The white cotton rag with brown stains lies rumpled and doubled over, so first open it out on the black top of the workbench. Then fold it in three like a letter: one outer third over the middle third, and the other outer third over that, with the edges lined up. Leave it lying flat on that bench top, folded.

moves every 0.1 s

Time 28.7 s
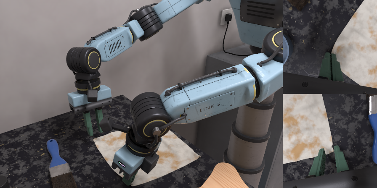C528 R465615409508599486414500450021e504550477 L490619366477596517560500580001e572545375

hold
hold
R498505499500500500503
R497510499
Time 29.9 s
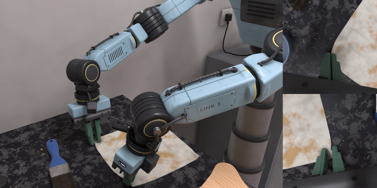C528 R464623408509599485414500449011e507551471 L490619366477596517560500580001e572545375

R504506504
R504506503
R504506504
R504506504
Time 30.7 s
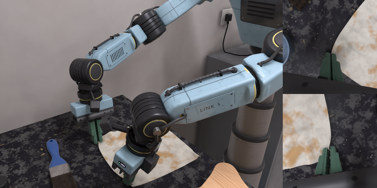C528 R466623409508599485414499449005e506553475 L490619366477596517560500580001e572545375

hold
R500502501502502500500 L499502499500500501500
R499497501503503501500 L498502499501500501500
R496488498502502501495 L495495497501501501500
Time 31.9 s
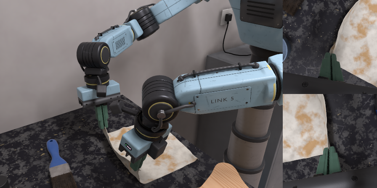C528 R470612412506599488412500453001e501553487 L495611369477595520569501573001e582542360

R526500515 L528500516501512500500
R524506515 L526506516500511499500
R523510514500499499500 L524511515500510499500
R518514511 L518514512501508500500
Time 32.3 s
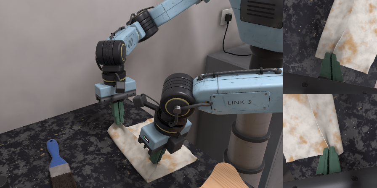C528 R483613420506599488412500452001e501558497 L508612377482595524581500559001e591545353

R512516507 L512516507501505500500
R507515504 L508516505500503500500
R504512503500500500510 L505512503500502500510
R504508503500500500508 L504507502500501500508e501500499
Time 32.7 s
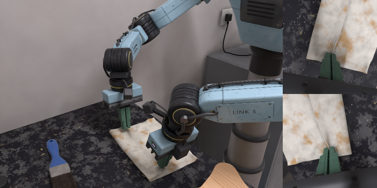C528 R487620422507599488412500452001e503561500 L512619379483595526584500554007e593548353

R505504503500500500513 L504503502500501500508
R506502504 L506502503
R508502505 L508502505
R510502506 L510502506
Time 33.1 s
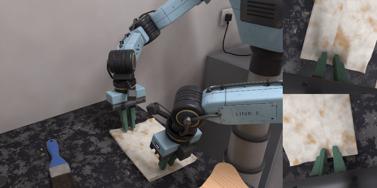C528 R490621424507599488412500452014e504563503 L515620381483595526584500554015e595548352

R511501506 L512502507
R511497507 L512497507
R511490507 L511490507
R513480508501500501500 L513480508499499499500
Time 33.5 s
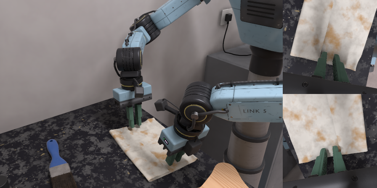C528 R495619427507599488412500452014e504563507 L520618384483595526584501554015e599548349

R516471511502499501507 L518471510498499498506
R521477517503499502500 L526477514496499497500
R527491522505498502500 L532491518495499496500
R524500519505498502500 L528499516496499496500e506496495
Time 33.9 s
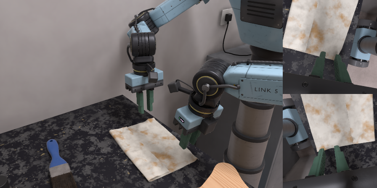C528 R504611434504600493413500450021e503562512 L531610390486597520583500555021e603544344

R515500512503499501500 L518500510497499498500
R507500506502500500500 L508500505
R502501502 L502501502500500499500
L500500500500500499500
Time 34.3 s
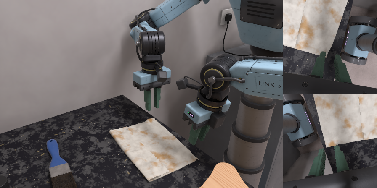C528 R508611437502600496413500450021e503562513 L536610393488598517583500556021e604543343

L500500500
hold
R501503500 L500503500
R502507500499501500500 L499507500500501500500
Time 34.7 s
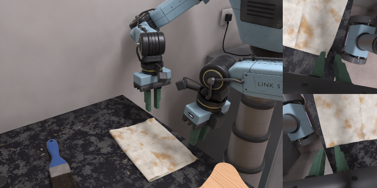C528 R508612437503600496413500450021e503562513 L536611393488598517583500556021e604543343

R504514500499502500500 L499514501500503500500
R505521500499503499500 L498521501500504500500
R505523499499503499500 L498523501500503500500
R504521500499502500500 L499521500
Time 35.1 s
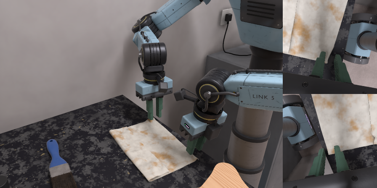C528 R510621437503600494411500454021e506566514 L535619393489598517585500552021e603547346

R502516500500501500500 L500516499
R500511500500501500495 L500511500500501500495
R499507500 L499506500
R499507500500500499492 L499504499500500500495
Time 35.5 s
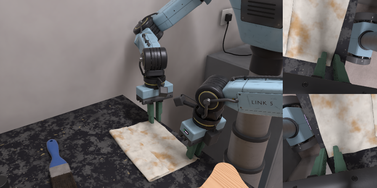C528 R510623437502600493411499455016e507567514 L535622393489598517586500551016e603549347

R498507500 L498504499
R498507500501500499496 L498504498500500499496
R497506499 L497504498
R498506499501500499495 L497504498500500499495
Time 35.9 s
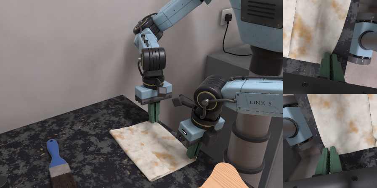C528 R509623436503600494411499455004e507567514 L534622393489598517586500551004e602549347

R497506499 L497504497
R497506499 L497504497
hold
hold
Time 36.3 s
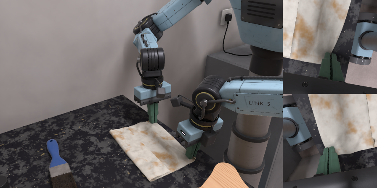C528 R509623436503600494411500455001e507567513 L533622392489598517586500551002e601549348

R498506500
L499503498
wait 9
R497500500 L498497498
R495492498 L497490497
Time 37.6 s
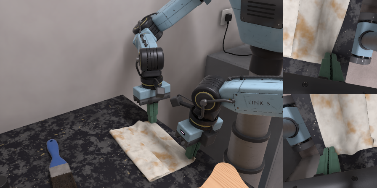C528 R508623435503600495411501455001e506567513 L532621392490598517586500552002e601549347

R493481496 L494480496
R492473495500499500500 L492473495500499500500
R486474492 L487475493
R480480488500499500500 L481480489500499500500e489486501
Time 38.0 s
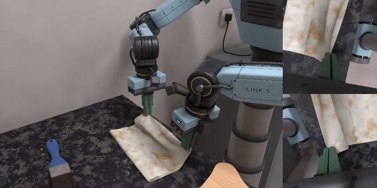C528 R504613433503600494411500454001e504563510 L529612390489598517585500552002e600544346

R474485484500499500500 L475485486
R472490482500498500500 L473490485500499500500
R471497482 L472497484
R470503483 L472504484500499501500
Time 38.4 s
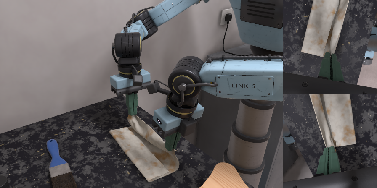C528 R492609426504600495412501452001e501559502 L517608383490598517585500553002e593541350

R472509484499499501500 L474509485500498501500
R475513485 L477513486
R481516488500499501500 L482515490
R487517492 L487517493
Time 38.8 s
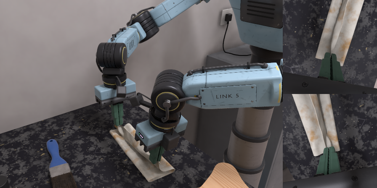C528 R481614419504600494413500451001e502557493 L507613377489598518584500555002e585543357

R492516495 L492516495499499500500
R495512497 L496513497
R498507499 L498507499
hold
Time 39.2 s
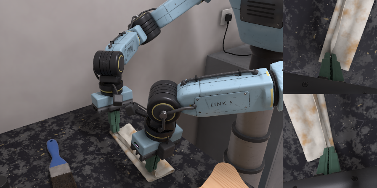C528 R478619418503600494413500451001e503558490 L504618376489598517583500555002e583546361

hold
R500500500
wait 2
R500500500
R500500500500499500510 L500500499500500500510
R498500499500500500508 L498501498500500500507
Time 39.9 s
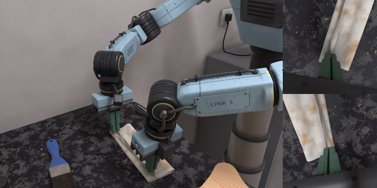C528 R478619418503600494413500451002e503558490 L504618376489598517583500555002e583546361

R496501497500500500507 L495502497500500500507
R494501496 L493502497
R492501495 L492502496
R489502494500501500500 L490502494
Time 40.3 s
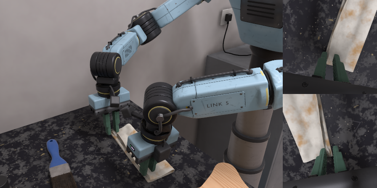C528 R476620416503600495413500450015e503557488 L502619374489598517583500555015e580546364

R488501492 L488500493
R488495493 L488495493
R490486494 L491487494
R495472498499501500500 L496473495500499501500
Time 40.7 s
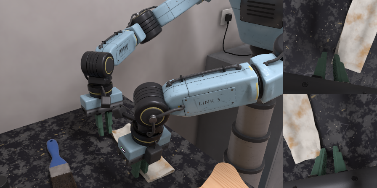C528 R471617413503600494413500451015e503554482 L497616371489598517583500555015e575544369

R501460501499502499500e488486512 L502460496501498501500e510480475
R506453506498504499500 L511453496501496501500
R511454509497505499500 L517454497501495500500
R512457511497505498500 L518457497502494500500
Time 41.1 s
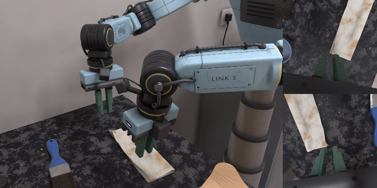C528 R473598415504599491410499456015e498549490 L501598369487598517580501560015e582535356

R511463510498504498500 L515462498502495501500
R507474506499503498500 L511474498501497501500
R504485503499502499500 L506485499501498500500
R502493501 L503494500
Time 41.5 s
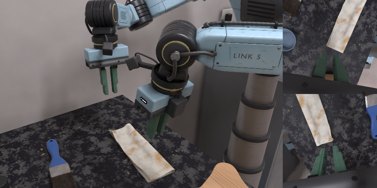C528 R477586418505599488408500460015e496547495 L506586369484597518577501564015e589530349

hold
R500500500
hold
hold
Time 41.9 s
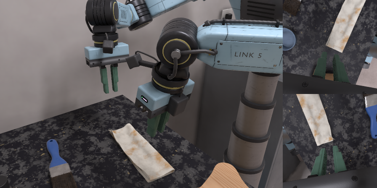C528 R477585418505599488408500460015e496547495 L506585369485597518576500564015e589530349

hold
hold
hold
hold
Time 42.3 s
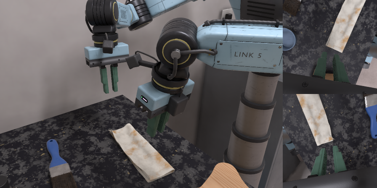C528 R477585418505599488408500460015e496547495 L506585369485597518576500564015e589530349

done
